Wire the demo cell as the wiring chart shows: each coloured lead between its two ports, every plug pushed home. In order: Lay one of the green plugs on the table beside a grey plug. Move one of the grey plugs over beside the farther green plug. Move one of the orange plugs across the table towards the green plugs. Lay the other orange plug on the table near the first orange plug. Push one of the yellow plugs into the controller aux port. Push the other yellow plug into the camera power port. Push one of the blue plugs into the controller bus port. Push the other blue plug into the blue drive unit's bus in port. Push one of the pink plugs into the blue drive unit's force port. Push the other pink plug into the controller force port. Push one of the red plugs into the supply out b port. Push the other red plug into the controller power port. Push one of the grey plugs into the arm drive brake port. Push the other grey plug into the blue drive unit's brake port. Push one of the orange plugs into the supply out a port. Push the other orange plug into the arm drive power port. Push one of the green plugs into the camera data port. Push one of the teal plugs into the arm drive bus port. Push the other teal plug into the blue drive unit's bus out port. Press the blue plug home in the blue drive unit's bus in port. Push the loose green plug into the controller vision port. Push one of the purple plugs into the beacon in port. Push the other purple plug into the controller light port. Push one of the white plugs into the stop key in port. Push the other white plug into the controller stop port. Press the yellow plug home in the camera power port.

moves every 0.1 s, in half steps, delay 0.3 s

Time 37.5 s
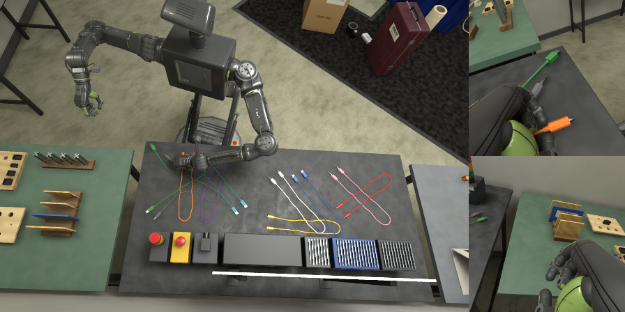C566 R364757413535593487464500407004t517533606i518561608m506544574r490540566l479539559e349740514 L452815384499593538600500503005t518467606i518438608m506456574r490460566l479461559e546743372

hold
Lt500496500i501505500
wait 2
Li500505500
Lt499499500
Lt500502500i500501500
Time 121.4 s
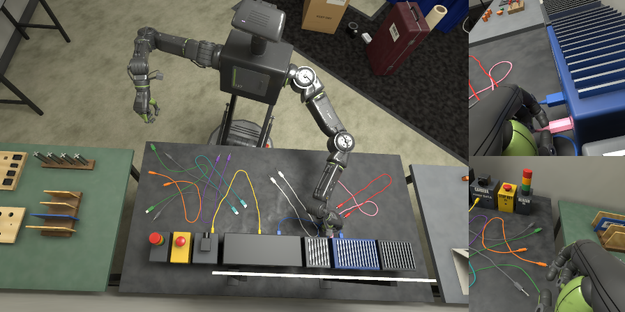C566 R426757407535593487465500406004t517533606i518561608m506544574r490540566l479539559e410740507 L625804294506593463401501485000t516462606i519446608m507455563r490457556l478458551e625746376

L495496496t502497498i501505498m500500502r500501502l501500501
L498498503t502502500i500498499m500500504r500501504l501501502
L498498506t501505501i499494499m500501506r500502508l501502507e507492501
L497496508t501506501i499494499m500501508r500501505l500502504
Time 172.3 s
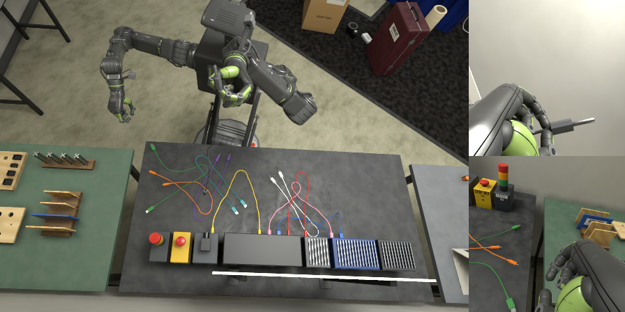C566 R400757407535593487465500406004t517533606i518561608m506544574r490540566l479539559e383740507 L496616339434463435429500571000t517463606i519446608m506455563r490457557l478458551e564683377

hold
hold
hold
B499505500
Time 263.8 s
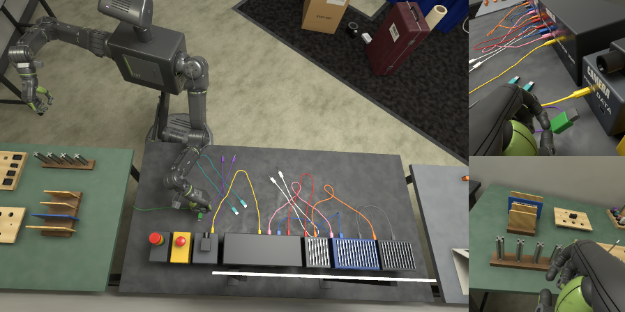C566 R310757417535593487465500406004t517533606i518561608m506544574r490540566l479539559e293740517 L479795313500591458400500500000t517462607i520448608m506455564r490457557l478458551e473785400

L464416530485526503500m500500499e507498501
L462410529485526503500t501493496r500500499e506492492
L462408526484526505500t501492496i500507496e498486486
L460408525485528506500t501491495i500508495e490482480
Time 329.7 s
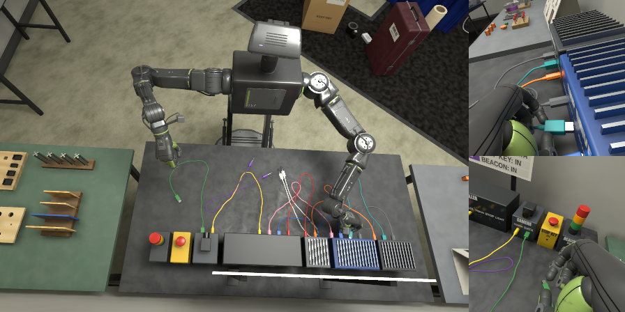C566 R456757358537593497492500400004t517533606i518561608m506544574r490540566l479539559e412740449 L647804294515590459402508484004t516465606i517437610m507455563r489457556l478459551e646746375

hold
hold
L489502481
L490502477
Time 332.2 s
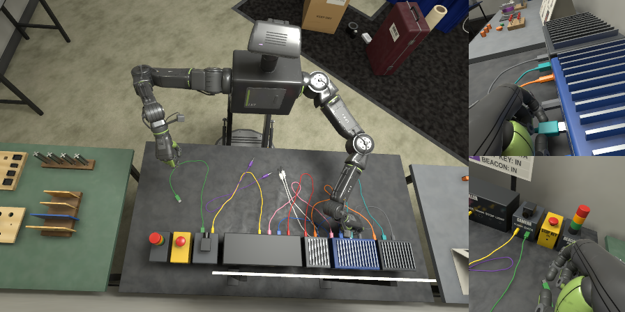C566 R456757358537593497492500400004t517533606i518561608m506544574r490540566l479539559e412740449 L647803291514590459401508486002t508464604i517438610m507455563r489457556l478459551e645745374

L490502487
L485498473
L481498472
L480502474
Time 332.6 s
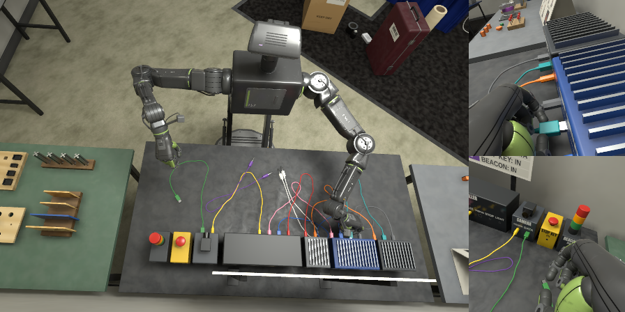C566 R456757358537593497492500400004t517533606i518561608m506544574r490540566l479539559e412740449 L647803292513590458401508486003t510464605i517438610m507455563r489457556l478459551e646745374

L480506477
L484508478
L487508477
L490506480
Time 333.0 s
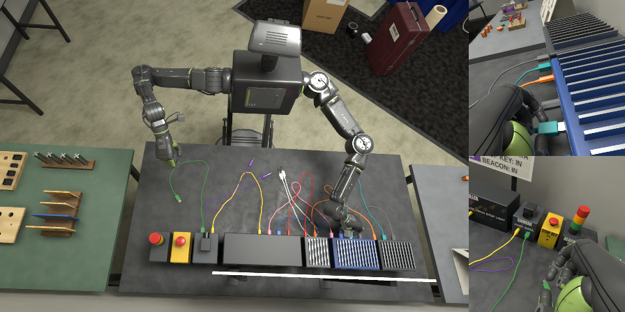C566 R456757358537593497492500400004t517533606i518561608m506544574r490540566l479539559e412740449 L647803291514590459401508485002t508463604i517437610m507455563r489457556l478459551e644745373

L490504480
L489500479
L486500479
L483502479
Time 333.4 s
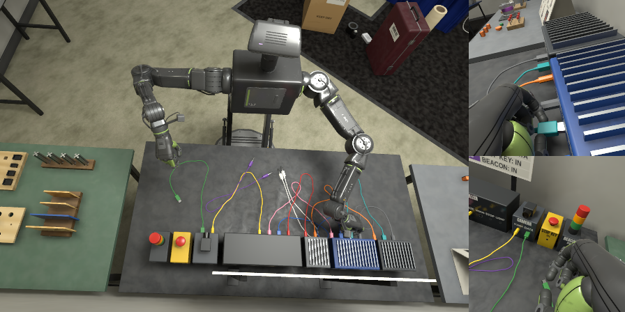C566 R456757358537593497492500400004t517533606i518561608m506544574r490540566l479539559e412740449 L647803291513590459401508486002t507463604i517438610m507455563r489457556l478459551e644746374

hold
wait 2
L489504491
L492504501
L490506500
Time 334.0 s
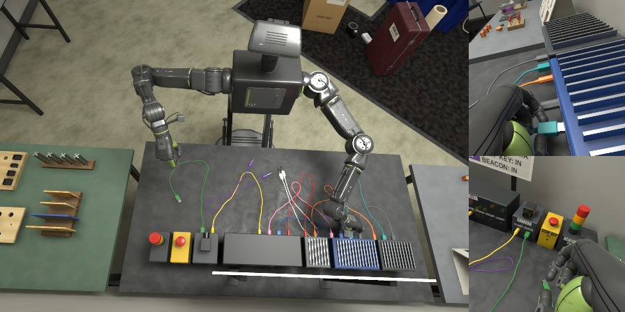C566 R456757358537593497492500400004t517533606i518561608m506544574r490540566l479539559e412740449 L647803291513590459401508486002t507463604i517437610m507455563r489457556l478459551e644745373

L485508496
L484508488
L486506479
L487506475
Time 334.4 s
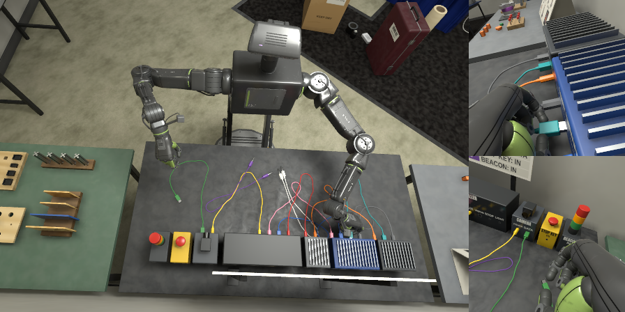C566 R456757358537593497492500400004t517533606i518561608m506544574r490540566l479539559e412740449 L647803291513590458401508486003t509464605i517438610m507455563r489457556l478459551e646745375

L488506470
L488506470
hold
hold
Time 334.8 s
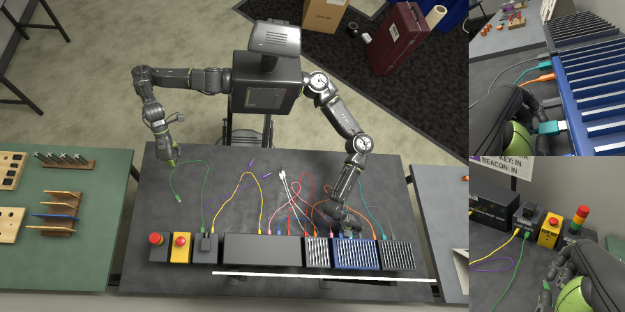C566 R456757358537593497492500400004t517533606i518561608m506544574r490540566l479539559e412740449 L647804291513590459401508485002t509464605i517438610m507455563r489457556l478459551e644746374

L486506492
L487506507e504496501
L488506519
L488504526
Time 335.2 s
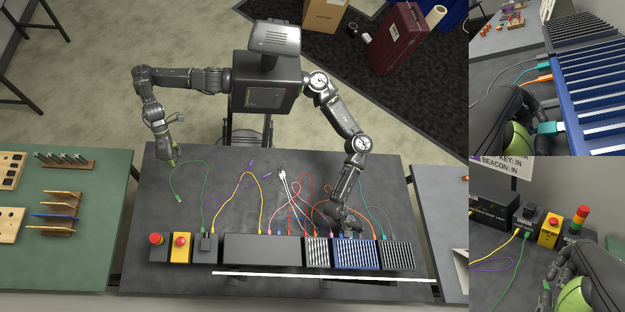C566 R456757358537593497492500400004t517533606i518561608m506544574r490540566l479539559e412740449 L647804291513590459401508486002t507463604i517438610m507455563r489457556l478459551e644746373

L490500535
L490492545
L486476557501502498500
L480458565500506500500t502494497i502508496
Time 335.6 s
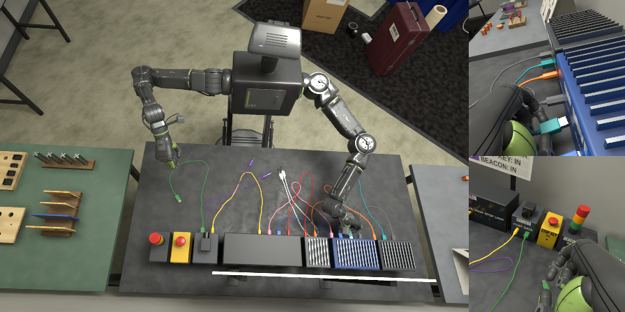C566 R456757357537593497492500400004t517533606i518561608m506544574r490540566l479539559e412740449 L646804294513590458401508486004t515466606i518438610m507455563r489457556l478459551e648745376

L467444565502518501500t501495497e543470536
L451442560502528501500t502494497e537468531
L427456552502536501500t501493497i501509495e521478519
L408474547503538502500
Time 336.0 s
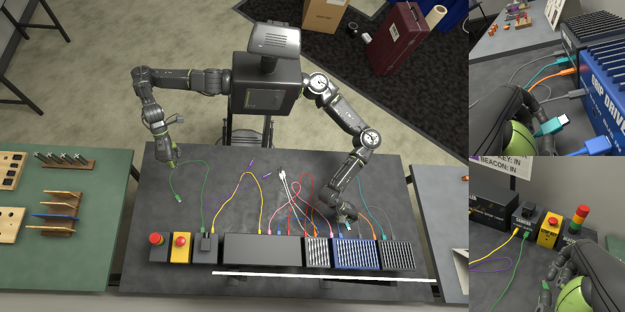C566 R455757357537593497492500400004t517533606i518561608m506544574r490540566l479539559e412740449 L642800305513590458401508488005t517467607i518440609m507455563r489457556l478459551e654744382

L397490544503540502500
L394502539503540502500
L393508536505538504500t501494497i501508496e480506477
L395512535505538504500t501496498i501506497e474506472
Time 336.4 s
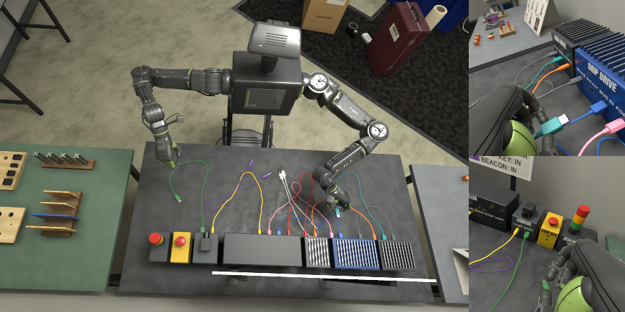C566 R456757358537593497492500400004t517533606i518561608m506544574r490540566l479539559e412740449 L627791317501590457401507512005t517468607i518440609m507455563r489457556l478459551e660739386

L393512533503540502500m500500502r500501501l500500501e468512470
L395516535503540502500m500500503r500501502l501501502e465516470
L396520533503538502500e459520468
L399526533503538502500m500500502r500501502e453522469
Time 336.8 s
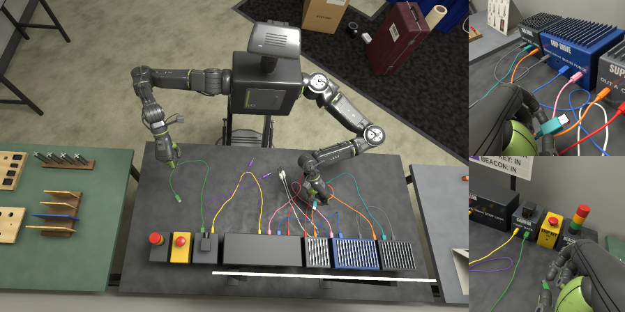C566 R456757357537593497492500400004t517533606i518561608m506544574r490540566l479539559e412740449 L603792325487591461408504540005t517468607i518440609m507455563r489457556l478459551e655741382

L405538530503538502500e458526475
L416550526502536501500e460526479
L442558519502526501500l500500501
L465560513502518501500t501495498
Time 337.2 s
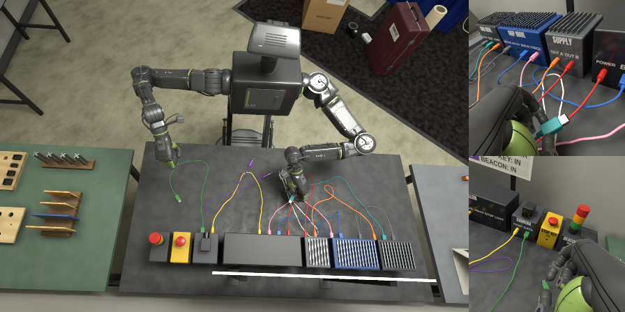C566 R455757357537593497492500400004t517533606i518561608m506544574r490540566l479539559e412740449 L580797332476592469424502565005t517468607i518440609m507455566r490458558l479460553e646745375

L485552506i501507497m500500499r500499499l500499499
L498536503t501494497i502508496m500500498r500499498
L502518501t501495498l500499498
L502504501t501496498i501506497
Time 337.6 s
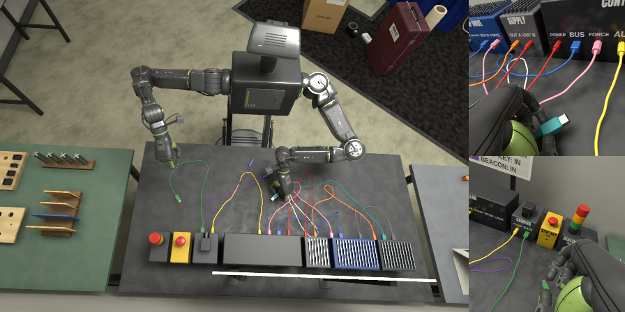C566 R455757357537593497492500400004t517533606i518561608m506544574r490540566l479539559e412740449 L566808336470592476438500578005t517468607i518440609m506455566r490459559l478460554e639752372

Lm500500501l501500501
Lr500500501l501501501
Lt501497499i501504498
Lt500499500i500502500m500500499l500500499
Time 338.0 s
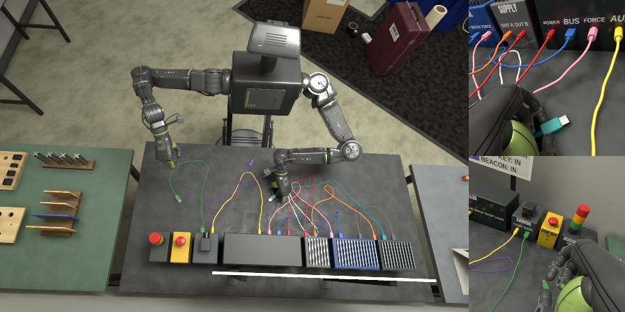C566 R456757357537593497492500400004t517533606i518561608m506544574r490540566l479539559e412740449 L565814336469592477440500580005t517468606i519440609m507455564r490458557l478459552e638755373

Lt500501500i500499500r500500499
Lt500504501i500497500
Lt500505501i500496500
Li500497500
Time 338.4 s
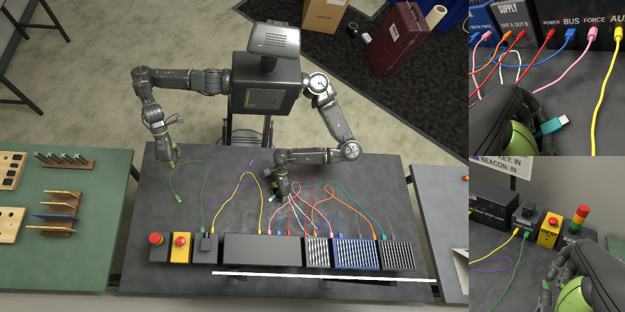C566 R455757357537593497492500400004t517533606i518561608m506544574r490540566l479539559e412740449 L565814336469592477440500580005t517468607i518440609m506455565r490458558l478459553e638755373

Lt500500499i499497499m500501503r500500502l500501502
Lm500501504
Li500499499m500501505r500500503l501502502
L506500505500496500500m500500505r500500503l501502503
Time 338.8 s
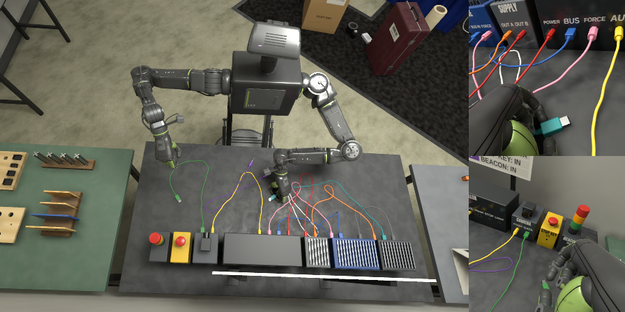C566 R455757357537593497492500400004t517533606i518561608m506544574r490540566l479539559e412740449 L565815336469592477440500580012t517472608i518436609m507455564r490458557l478459552e638755373

L511502511500490500500t501500500m500500505
L515502514501488498500i500501500m500500504r500500502l500499504
L513502513501488498500r500500502l500499503
L508502509r500500502
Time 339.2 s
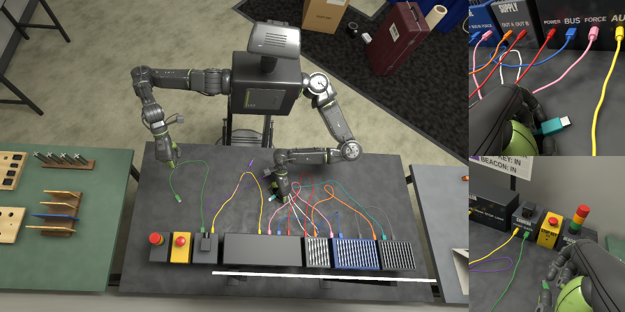C566 R455757357537593497492500400004t517533606i518561608m506544574r490540566l479539559e412740449 L565815337470592476439500579011t517471606i518434608m507457570r490458561l479461554e638755373

hold
Lr500501501
Lt499500500
L503502502500502500500t499496500i500504500m500500501r500502502l500500501
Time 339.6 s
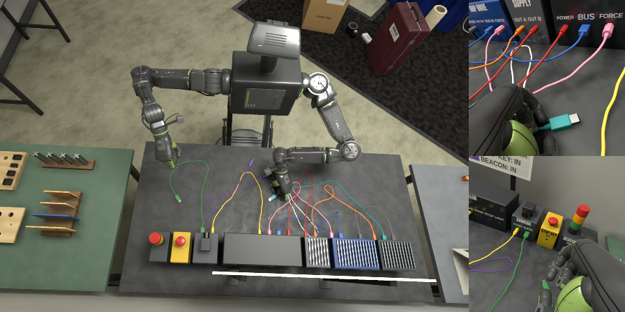C566 R455757357537593497492500400004t517533606i518561608m506544574r490540566l479539559e412740449 L567815339472593475433500574010t518471606i518435608m507457573r490458563l478461558e638757373

L506502499500514500500t499498499i500502499e516484502
L506502495500526500500t500495498i501505498m500500498r500500499l501500499
L506500495500522500500t500494498i501505498m500500497r500500497l501499497
Lm500500497
Li500503499m500500497r500500497l501500497
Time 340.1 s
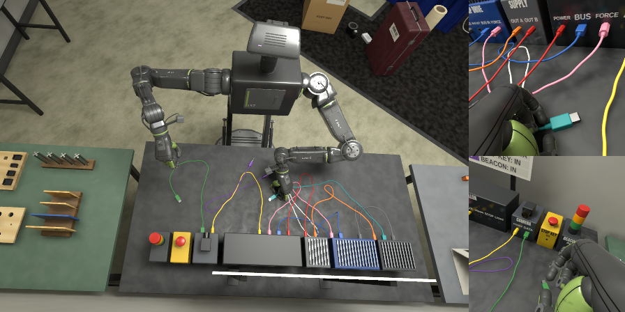C566 R455757357537593497492500400004t517533606i518561608m506544574r490540566l479539559e412740449 L568815339471593477438500578006t518469606i518438607m507457574r490460566l478461559e639755374

Lt500503502i499497502m500500502r500500502l500501503
Lr500500502l500501503
Lm500500502r500499503
Lt499497501i500504501m500499502r500500502
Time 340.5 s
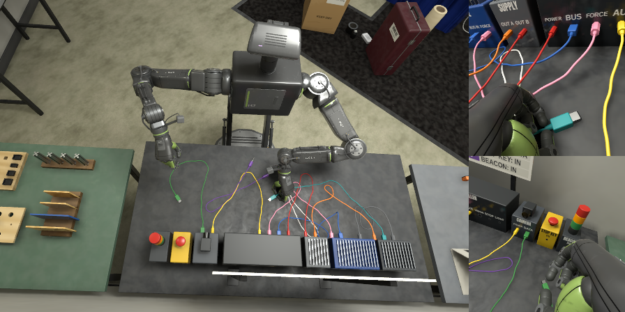C566 R455757357537593497492500400004t517533606i518561608m506544574r490540566l479539559e412740449 L568815338469593479444500583000t518463604i519443606m507457570r490460562l479460556e642753375

Lt500496501
hold
Lt500497500i501505500
Li501505500
Lt500501499i501502499
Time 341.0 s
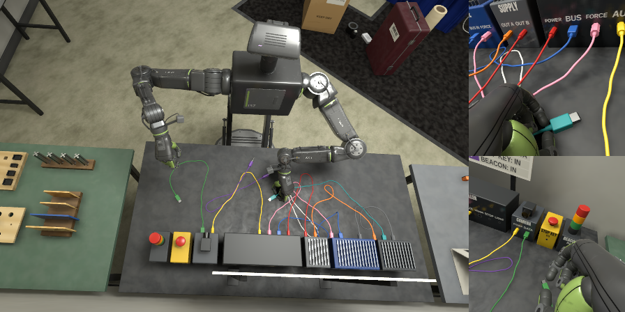C566 R455757357537593497492500400004t517533606i518561608m506544574r490540566l479539559e412740449 L568815338469593479444500583000t518464606i518443608m507456574r490460566l479461559e642753375

Lt500495497i501506496m500500497r500500498l500500498
Lt501491495i502510494r500500497
Lt500493497i501507497m500500497l501500497
L502492501t500496498i501504498m500500497r500500497
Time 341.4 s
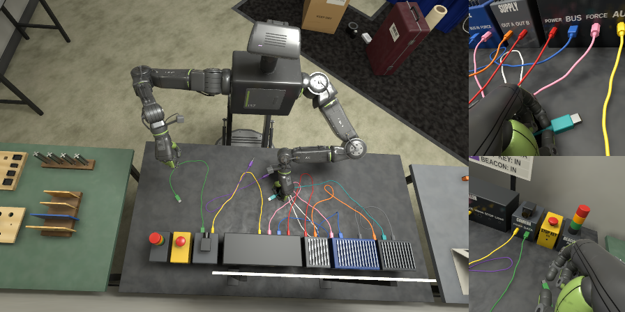C566 R455757357537593497492500400004t517533606i518561608m506544574r490540566l479539559e412740449 L568815338469593479444500583000t518463607i519446609m507456574r490460566l479461559e642753375

L502482501m500500497r500500497l501499497
L503466500t500496498m500500497
L507450501500498500500m500500497r500500497l500500498
L521436496500488500500m500500497l500500498e506468495
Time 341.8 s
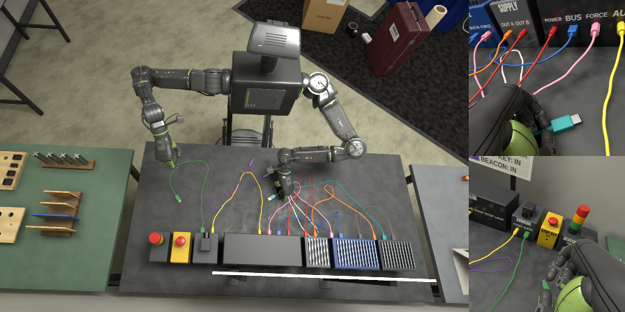C566 R455757357537593497492500400004t517533606i518561608m506544574r490540566l479539559e412740449 L568815338469593479444500583000t518463606i519447608m507456571r490460563l479461556e642753375

L536430490500476500500m500500497r500499498e509462495
L559436480502470501500i500505498m500500497r500499498l500499498
L581448474502468501500t500494497i500506497m500499498
L595464470500466500500t500495498i500505498m500499498r499499498l500499499
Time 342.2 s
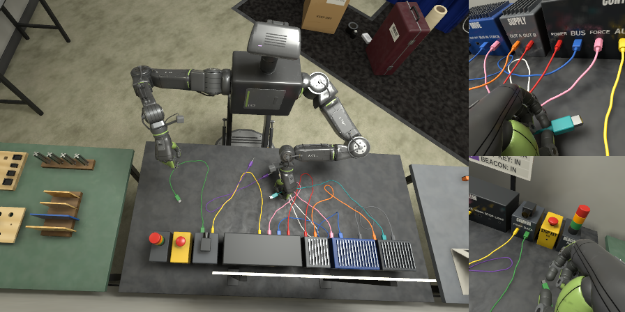C566 R455757357537593497492500400004t517533606i518561608m506544574r490540566l479539559e412740449 L569807338470593478442500582000t518463606i520447608m507456567r490460560l479460554e644748374

L601476467498464499500t500496498i501504498l500499499e541478532
L603488466500464500500r499498499e538480532
L604494464500464500500e535484533
L604496464500464500500m500500501
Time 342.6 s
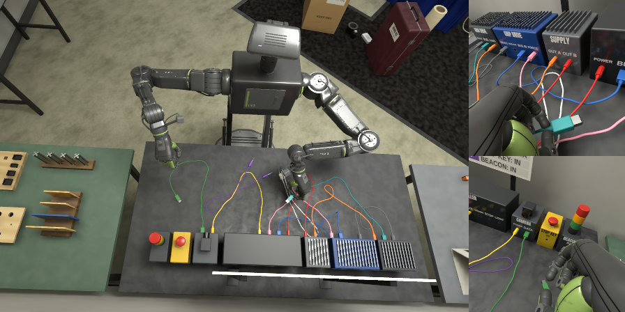C566 R455757357537593497492500400004t517533606i518561608m506544574r490540566l479539559e412740449 L583794333475593472425499566000t518463606i519447608m507455564r491459558l479460552e651742378

L603498466500464500500
L604500467500464500500
L604500464498464499500e513492515
L602504460498464499500e507494508
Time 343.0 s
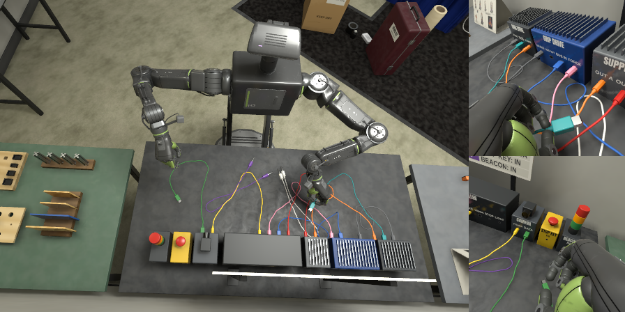C566 R456757357537593497492500400004t517533606i518561608m506544574r490540566l479539559e412740449 L609792324484593466409500541000t518463606i519447608m507455563r490457556l478459551e659739385

L596510458500466500500t501495498i501505497e500500500
L582520457500468500500t501494497i501506496m500500499e488506486
L564526456498472499500t501493497i501507496
L542532459498482499500t501492496i501508496
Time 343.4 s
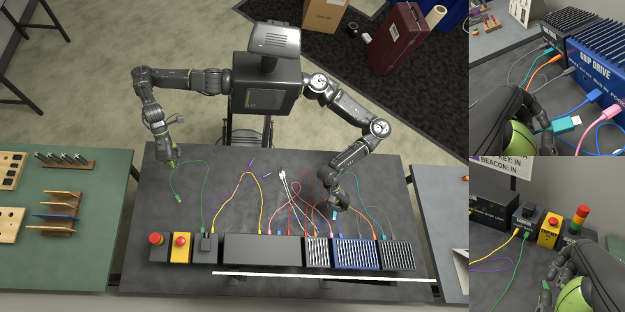C566 R456757357537593497492500400004t517533606i518561608m506544574r490540566l479539559e412740449 L631793315494593463401500515000t518463606i519447608m507455564r490457556l478459551e662738389

L523536464t501491495i502508495
L506524479t501490495i502509495
Li501509494
Lt501492496i498507496r500499499
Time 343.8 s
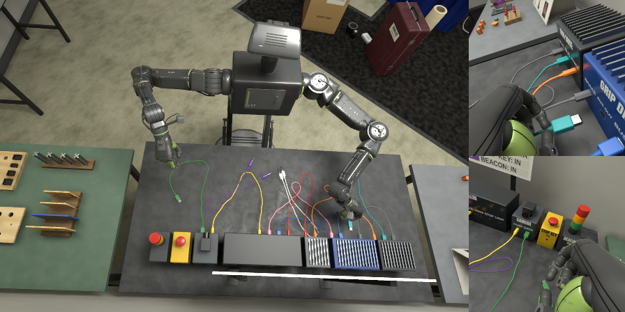C566 R456757357537593497492500400004t517533606i518561608m506544574r490540566l479539559e412740449 L646799306502593463400500495000t518463606i519447608m507455563r490457556l478459551e659740386

L500498503t501495497i497504497
Lt501496498i498504498
hold
Lr500500501
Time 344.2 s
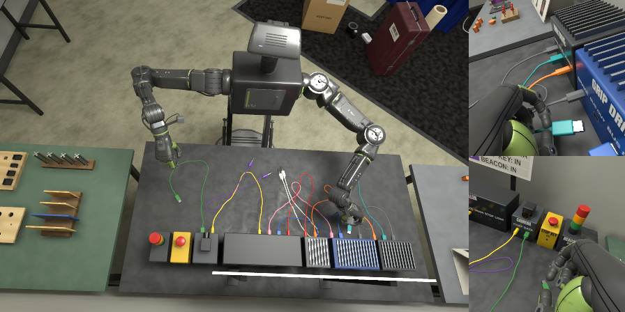C566 R456757357537593497492500400004t517533606i518561608m506544574r490540566l479539559e412740449 L647802303502593462400500495000t517462606i521448608m507455563r490457556l478459551e657741384

L500498500502500501500m500500501
L501502496506496505500
L500504490511490509500
L500506487511488511500
